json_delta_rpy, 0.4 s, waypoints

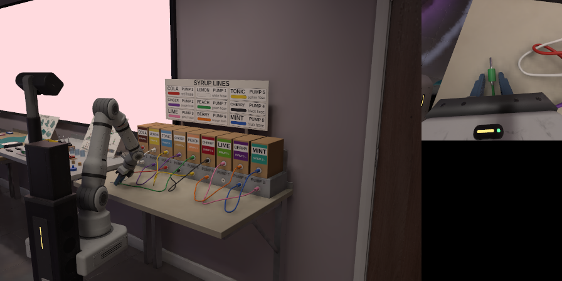R 450 193 16, -5 57 -82, 100 10 0, 30. Base. Camera -1031 -1123 639, 88 43 -20, 44 -90 0

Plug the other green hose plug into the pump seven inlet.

{"arm": {"position": {"x": 0.0, "y": 3.8, "z": 0.4}, "rotation": {"roll": 0.1, "pitch": -0.1, "yaw": -0.1}, "grip": 0.00}, "base": {"forward": 0.1, "left": 0.0, "turn_left": 0.0}}
